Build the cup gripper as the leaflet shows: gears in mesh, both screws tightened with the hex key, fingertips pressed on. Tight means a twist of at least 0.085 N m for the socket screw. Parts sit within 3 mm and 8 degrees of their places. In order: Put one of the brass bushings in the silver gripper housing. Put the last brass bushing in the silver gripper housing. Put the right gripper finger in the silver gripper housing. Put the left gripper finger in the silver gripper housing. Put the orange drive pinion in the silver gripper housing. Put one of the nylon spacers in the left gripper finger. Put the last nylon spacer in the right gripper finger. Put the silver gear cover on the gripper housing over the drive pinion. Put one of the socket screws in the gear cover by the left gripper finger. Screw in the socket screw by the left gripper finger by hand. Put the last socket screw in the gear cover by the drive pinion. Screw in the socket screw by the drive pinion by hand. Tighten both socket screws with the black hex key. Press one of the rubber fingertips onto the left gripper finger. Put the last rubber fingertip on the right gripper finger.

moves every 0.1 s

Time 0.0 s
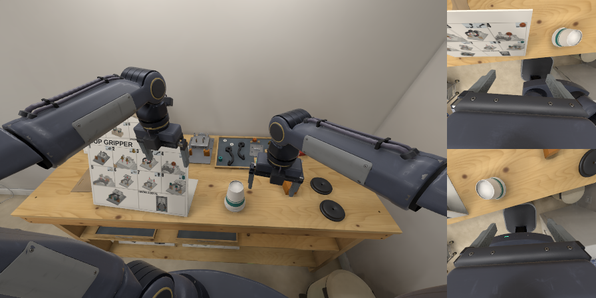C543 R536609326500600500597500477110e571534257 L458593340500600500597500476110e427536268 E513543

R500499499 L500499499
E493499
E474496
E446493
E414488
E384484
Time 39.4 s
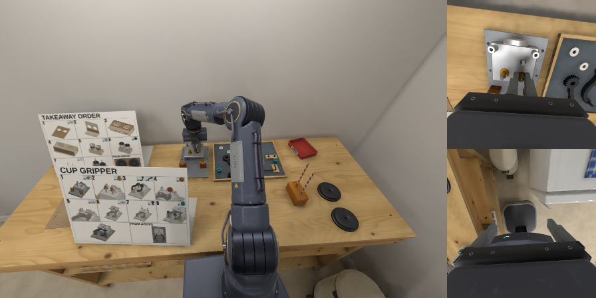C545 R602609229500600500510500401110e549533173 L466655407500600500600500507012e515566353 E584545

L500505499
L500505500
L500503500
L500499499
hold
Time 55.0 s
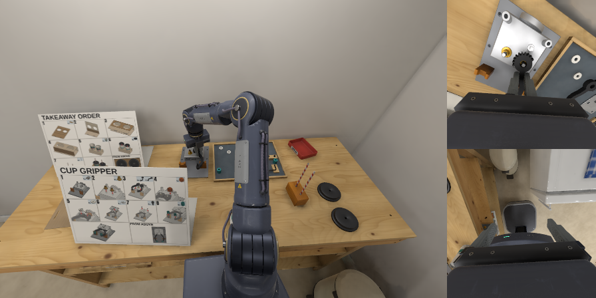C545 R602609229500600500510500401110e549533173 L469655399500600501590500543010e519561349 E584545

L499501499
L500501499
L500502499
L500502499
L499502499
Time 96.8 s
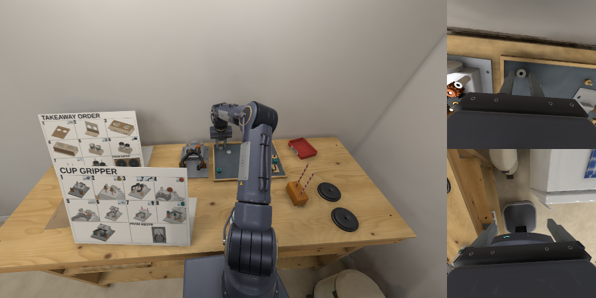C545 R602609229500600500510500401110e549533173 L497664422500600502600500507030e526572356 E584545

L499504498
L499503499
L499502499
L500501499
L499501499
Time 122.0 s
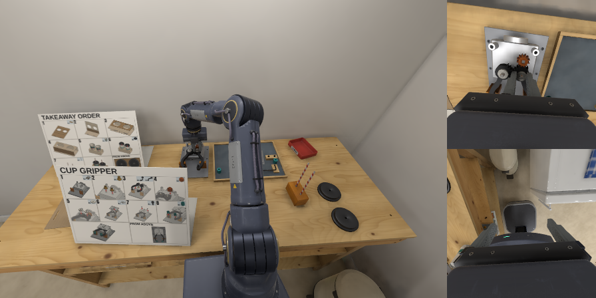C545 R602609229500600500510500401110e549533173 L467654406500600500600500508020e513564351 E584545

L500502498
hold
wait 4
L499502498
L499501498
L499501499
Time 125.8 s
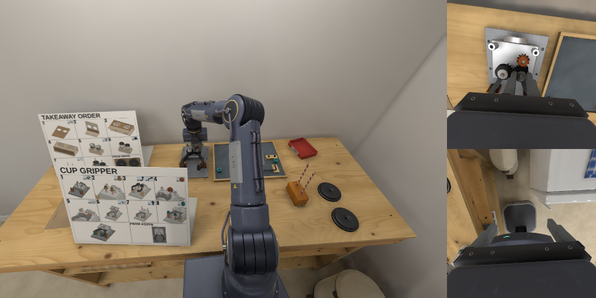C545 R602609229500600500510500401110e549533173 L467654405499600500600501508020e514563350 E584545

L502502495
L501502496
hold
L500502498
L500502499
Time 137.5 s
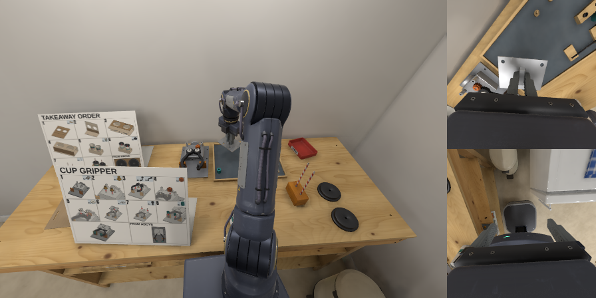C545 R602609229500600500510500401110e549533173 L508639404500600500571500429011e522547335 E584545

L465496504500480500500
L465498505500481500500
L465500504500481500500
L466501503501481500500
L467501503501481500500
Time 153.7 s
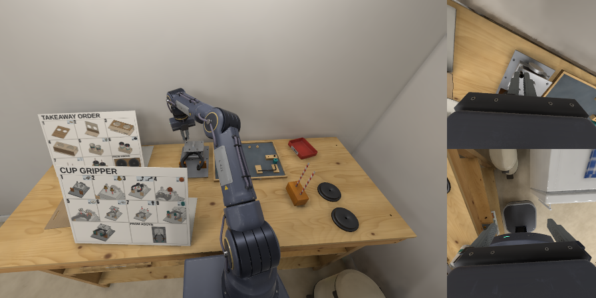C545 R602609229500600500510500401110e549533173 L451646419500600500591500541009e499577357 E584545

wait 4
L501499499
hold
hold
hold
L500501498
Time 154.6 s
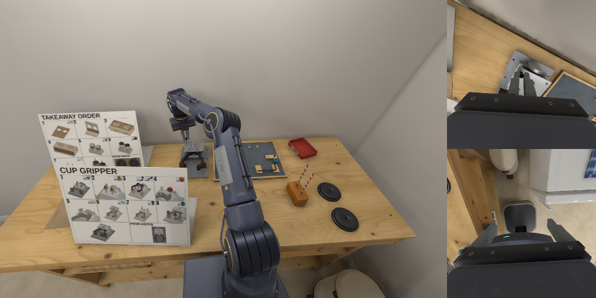C545 R602609229500600500510500401110e549533173 L451646419500600500591500541009e499577357 E584545

L500503498
L500504498
L499504497
L499504497
L499504498
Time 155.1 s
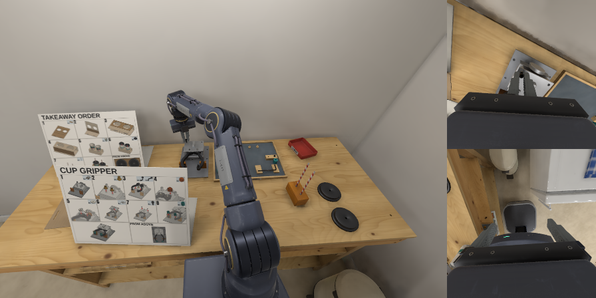C545 R602609229500600500510500401110e549533173 L451648418500600500591500541009e499577357 E584545

hold
hold
hold
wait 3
L500500498
L500501498
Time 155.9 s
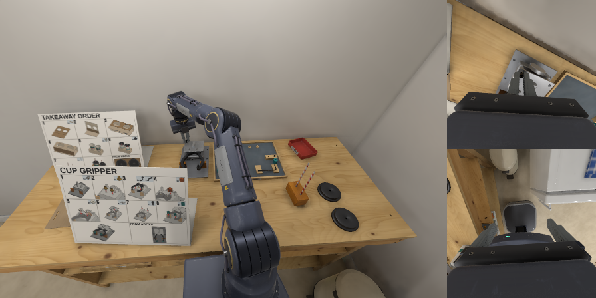C545 R602609229500600500510500401110e549533173 L451649418500600500591500541009e499577357 E584545

L500501499
L500501500
L500501499
L500501498
L500501498e503503502
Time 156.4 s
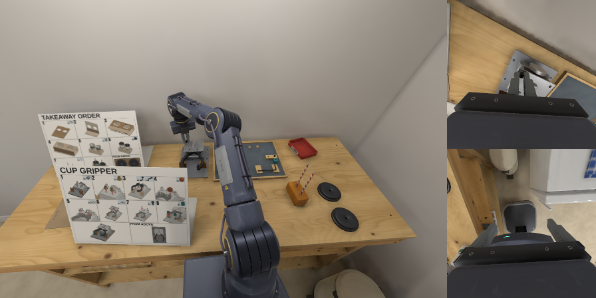C545 R602609229500600500510500401110e549533173 L451650418500600500591500541009e500577357 E584545

L500501499
L500502499
L499501499
L499501498
L499502498
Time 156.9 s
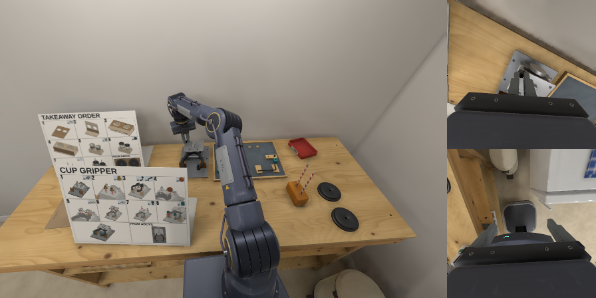C545 R602609229500600500510500401110e549533173 L451650418500600501591500541009e500578358 E584545

L500499499
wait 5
L499500499
hold
hold
L499500499500500500505
hold
hold
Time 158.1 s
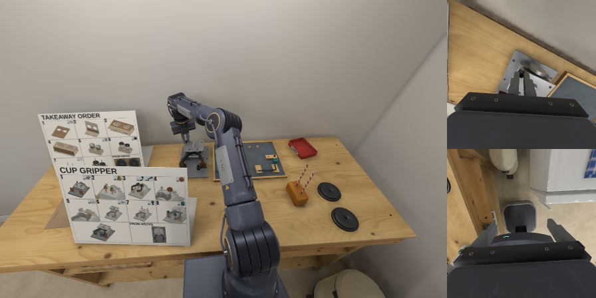C545 R602609229500600500510500401110e549533173 L451650418500600500591499541009e500578358 E584545

hold
hold
hold
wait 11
L499500499500504500500
L499500499500510500500
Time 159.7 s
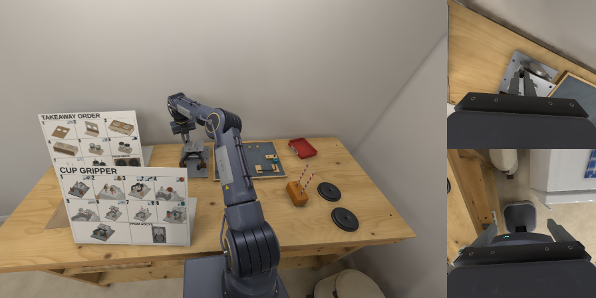C545 R602609229500600500510500401110e549533173 L451650418501600500593499538009e500578358 E584545

L499500499500515500500
L499500499500516500500
L499500499500516500500
L500500499500517500500
L500500499500517501500
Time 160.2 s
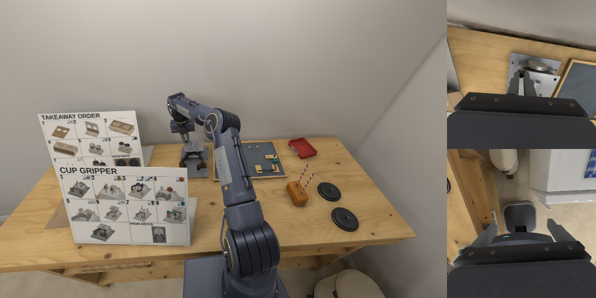C545 R602609229500600500510500401110e549533173 L451650418501600500600499510009e499578357 E584545

L500500499500516500500
L500500499500516500500
L499500500501517500500
L499500500501517500500
L500500500500516500500
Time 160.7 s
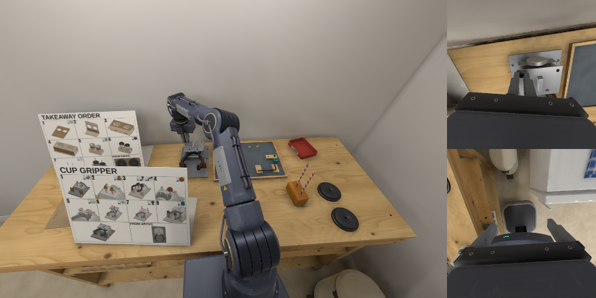C545 R602609229500600500510500401110e549533173 L451650418500600500598500481009e498577357 E584545

L499500499500516500500
L499500499500516500500
L500500499501517500500
L500500499500517500500
L499500499500517500500
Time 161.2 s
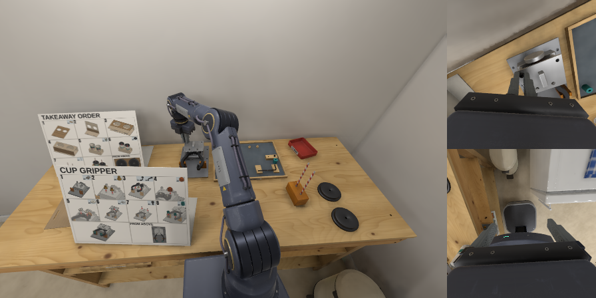C545 R602609229500600500510500401110e549533173 L451650418500600500588500453009e497577356 E584545

L499500499500516500500
L499500499500512500500
L499500499500506500500
hold
hold
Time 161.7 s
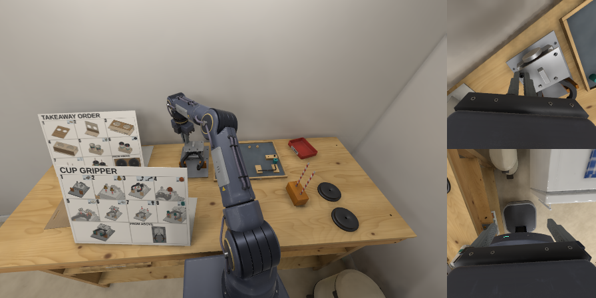C545 R602609229500600500510500401110e549533173 L451650418500600500581500441009e497577356 E584545

L500500499500502500500
L500500499500513500500
L499500499500525500500
L499500500501531500500
L499500500501532500500
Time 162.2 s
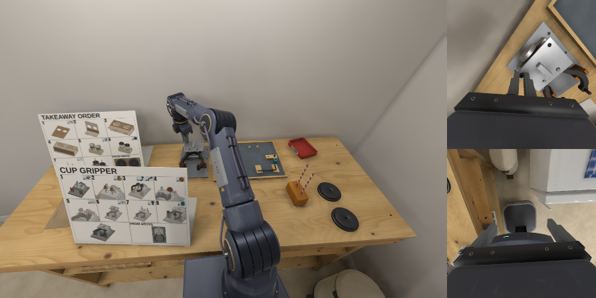C545 R602609229500600500510500401110e549533173 L451650418501600500556500417009e496577356 E584545

L499500500500533500500
L499500500500532500500
L499500500501533500500
L500500500501533501500
L500500499501530501500
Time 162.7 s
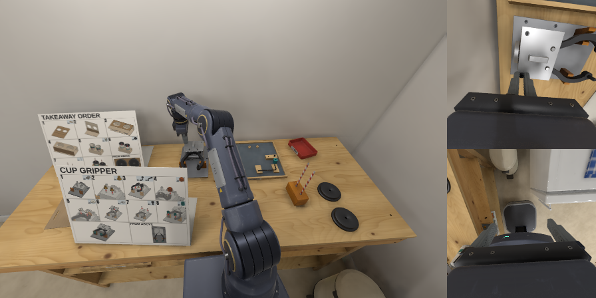C545 R602609229500600500510500401110e549533173 L451650418500600500507500400009e494576355 E584545

L500500499500519500500
hold
hold
L500500499500500500500
hold
L500500499500500500515e490497494
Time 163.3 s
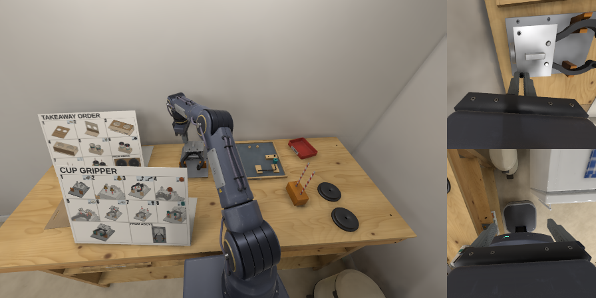C545 R602609229500600500510500401110e549533173 L451650418500600500489500401009e493576355 E584545

L500500499500499500507
hold
hold
hold
hold
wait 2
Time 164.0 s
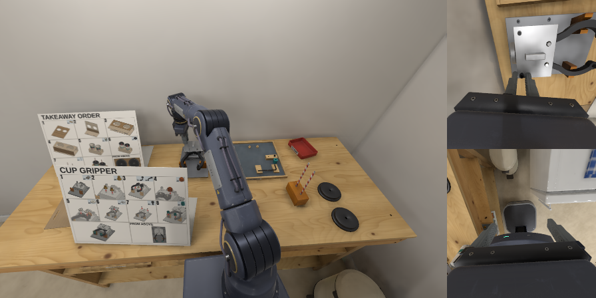C545 R602608229500600500510500401110e549533173 L451651418500600500490500401016e491575353 E584545

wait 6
L501499498500500500505
L502499498500497500500
L502499498501480500500
L500499499500462500497
L500499500500452500500
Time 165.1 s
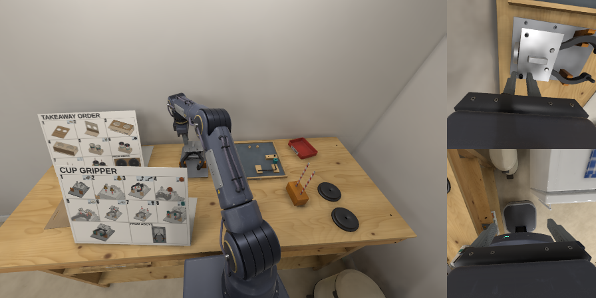C545 R602608229500600500510500401110e549533173 L452651418500600501507500400021e492574353 E584545

L500500500500449500500
L500500499500449500500
L499499499500450500500
L499499498500448500500
L499499498500448500500
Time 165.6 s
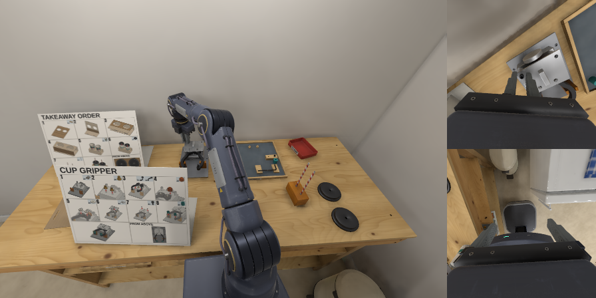C545 R602608229500600500510500401110e549533173 L451651418500600500587500451018e494575355 E584545

L500499498500449500500
L500499499500450500500
L500499499500449500500
L501499500500450500500
L501499500500450500500
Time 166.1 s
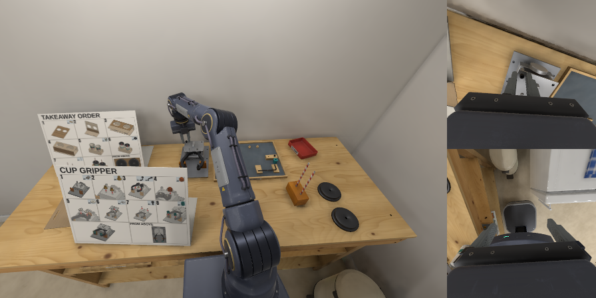C545 R602608229500600500510500401110e549533173 L451651418500600500593500538018e497577356 E584545

L500499499500449500500
L500499499500449500500
L500499499500453500500
L500499499500470500500
L500499499500488500500
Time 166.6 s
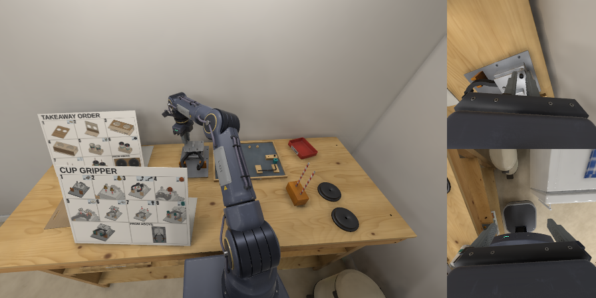C545 R602608229500600500510500401110e549533173 L451650418500600499538501593018e498578357 E584545

hold
hold
hold
L499499499501500500497
hold
hold
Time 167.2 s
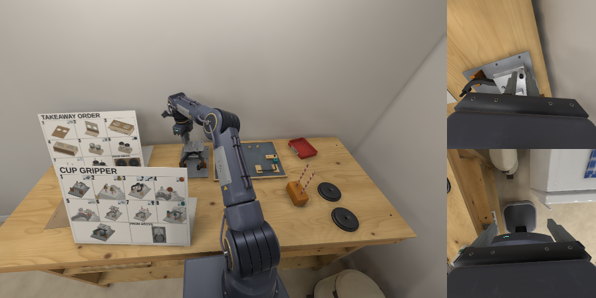C545 R602608229500600500510500401110e549533173 L451650418500600500536500593018e499578357 E584545

hold
hold
L500499499500500500497
hold
L500499499500500500497
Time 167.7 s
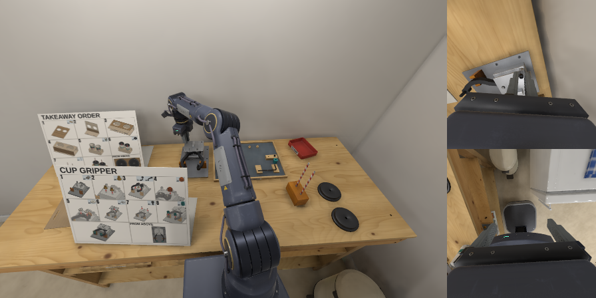C545 R602608229500600500510500401110e549533173 L451650418500600500536500593012e499578357 E584545

hold
L500499499500500500497
hold
hold
L500499499500512500500
L500499499500533500500
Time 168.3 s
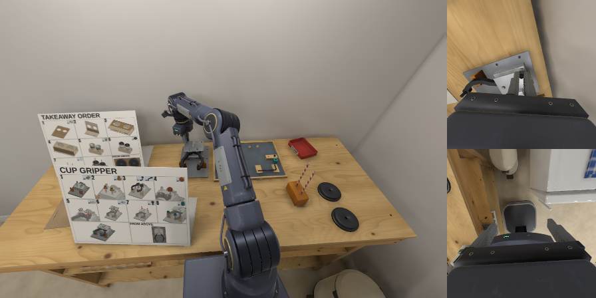C545 R602608229500600500510500401110e549533173 L451650418500600500540501592009e498578357 E584545

L500499499500550499500
L500500499500555499500
L500500499500557499500
L501500499500556499500
L501500498500557499500
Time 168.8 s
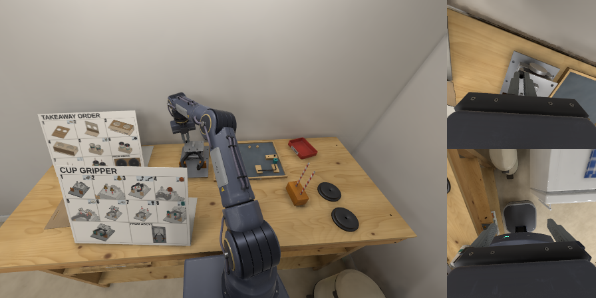C545 R602608229500600500510500401110e549533173 L451650418500600499598500522009e496577356 E584545

L501500498500557499500
L501500498500556499500e498500499
L500500499500557499500
L500500499500556499500
L500500498500557499500
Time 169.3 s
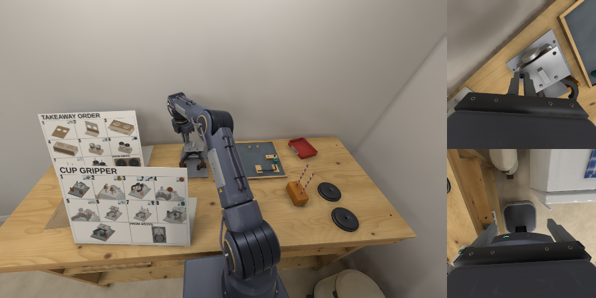C545 R602608229500600500510500401110e549533173 L451650418501600499570499429009e493576355 E584545

L500500498500556500500
L500500498500556500500
L501500498500545499508
L501500498500523499500
hold
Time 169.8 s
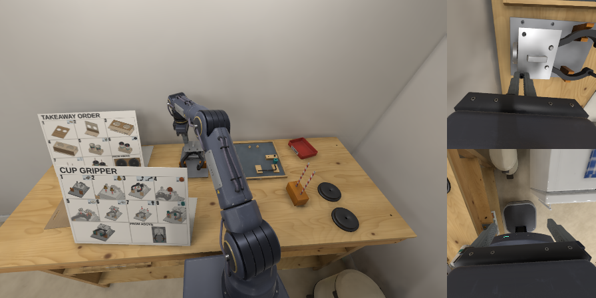C545 R602608229500600500510500401110e549533173 L451651418500600499499499400011e491575353 E584545

hold
L500498499500500500500
hold
L499499499500488500500
L500499499500467500500
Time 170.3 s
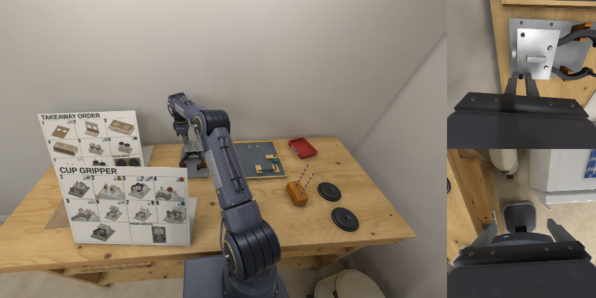C545 R602608229500600500510500401110e549533173 L452651418500600498499498400017e491575353 E584545

L500499499500450501500
L501499499500444501500
L500499500500443501500
L500499500500444500500
L499500499500443500500
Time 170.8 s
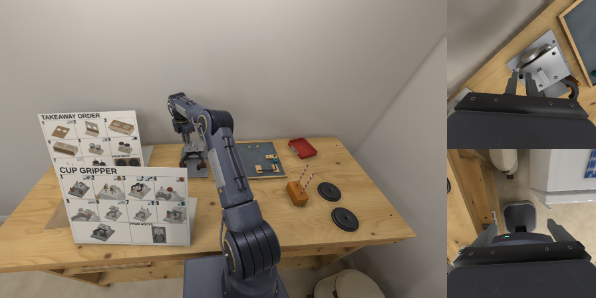C545 R602608229500600500510500401110e549533173 L452651418500600499577499436017e494576355 E584545

L499500499500444500500
L500500499500444501500
L500499499500445501500
L500498499500444501500
L500499498500444500500
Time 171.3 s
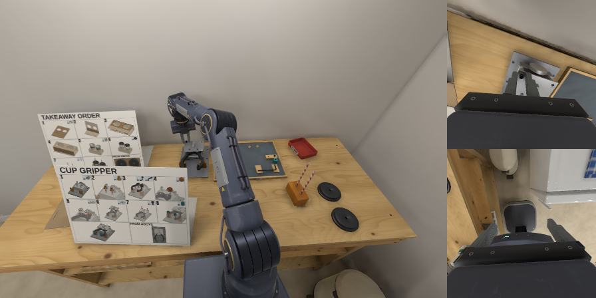C545 R602608229500600500510500401110e549533173 L451651418500600499592500538017e496577356 E584545

L500500499500443500500
L499500499500444500500
L499499500500455501500
L500499499500476501500
hold
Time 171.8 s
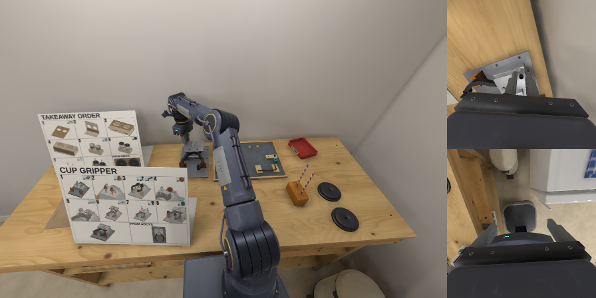C545 R602608229500600500510500401110e549533173 L451651418500600499536501593017e498579357 E584545

hold
hold
L499499499501500500497
hold
hold
hold
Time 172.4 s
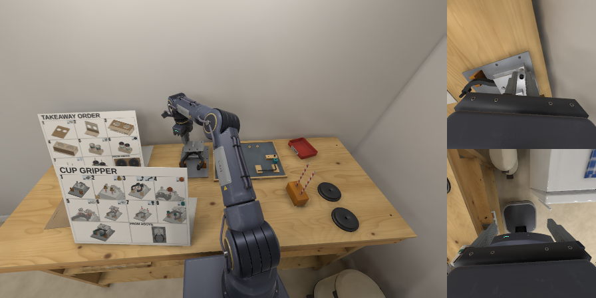C545 R602608229500600500510500401110e549533173 L451651418500600500535500594017e498578357 E584545

hold
L500499499500500500497
hold
L500499499500500500497
hold
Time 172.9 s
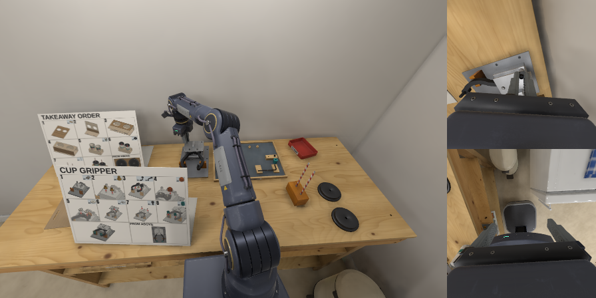C545 R602608229500600500510500401110e549533173 L451651418500600500535500593009e498578357 E584545

hold
L500499499500512500500
L500499499500533499500
L500499498500550499500
L500499498500556499500
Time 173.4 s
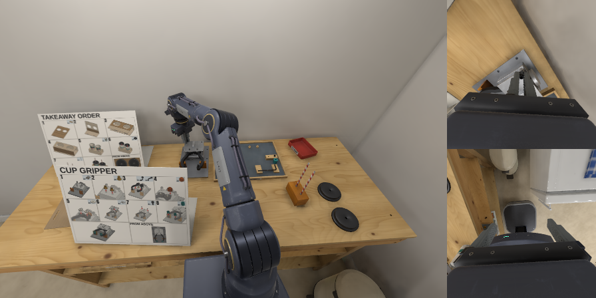C545 R602608229500600500510500401110e549533173 L451651418500600500562500579009e497578356 E584545

L500499498500556500500e497500500
L500499498500557500500
L500499498499556500500
L500499498499557499500
L500499498499557499500
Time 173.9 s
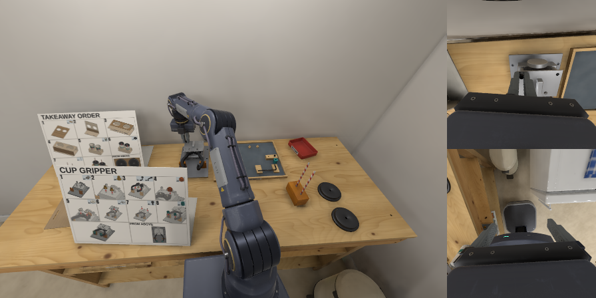C545 R602608229500600500510500401110e549533173 L451651418500600499598500482009e495577355 E584545

L500500498500557499500
L500500498500555499500
L500500498500556499500
L500500498500557499500
L500500498500557500500
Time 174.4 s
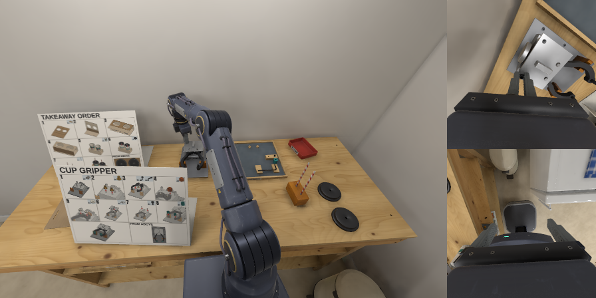C545 R602608229500600500510500401110e549533173 L451651418500600499547499412009e492576354 E584545

L500500498500544500508
L500500498500523500500
hold
hold
hold
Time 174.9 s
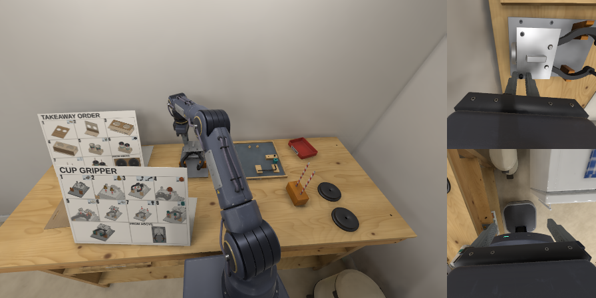C545 R602608229500600500510500401110e549533173 L451651418499600499497499400017e491575353 E584545

hold
L500499499500488500500
L500498499500467500500
L500498499500450500500
L501499499500445500500
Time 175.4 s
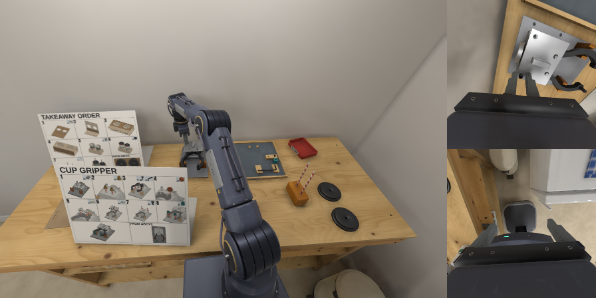C545 R602608229500600500510500401110e549533173 L451651418500600498536499407017e492575354 E584545

L500499499500443501500
L500499499500444501500
L500499499500443500500
L499500499500444500500
L500500499500443501500
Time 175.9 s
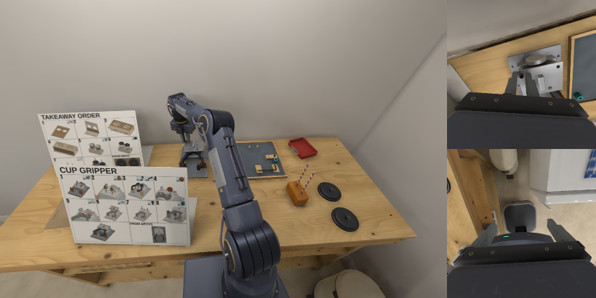C545 R602608229500600500510500401110e549533173 L451651418501600499598499481017e494577355 E584545

L501500499500444501500
L500499499500443501500
L500499499500443500500
L500499500501444500500
L500499499501443501500
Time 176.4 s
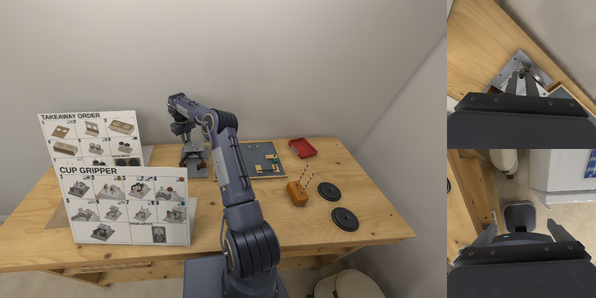C545 R602608229500600500510500401110e549533173 L451651418500600499577500564017e497578357 E584545

L500499499500455501500
L500498499500477500500
hold
hold
hold
L500499499500500500497
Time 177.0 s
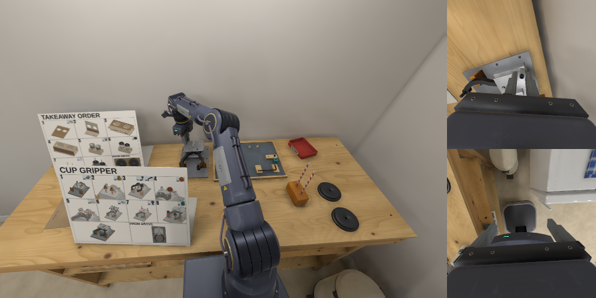C545 R602608229500600500510500401110e549533173 L451651418500600499536501593017e498578357 E584545

hold
hold
hold
hold
L500499499500500500497
hold
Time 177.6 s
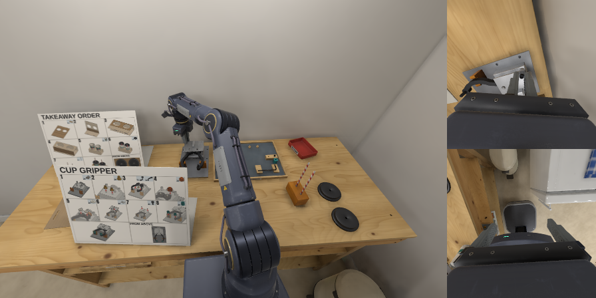C545 R602608229500600500510500401110e549533173 L451651418500600499536501593011e498578357 E584545

L500499499500500500497
hold
hold
L500500499500512500500e502501501
L499500499500533500500
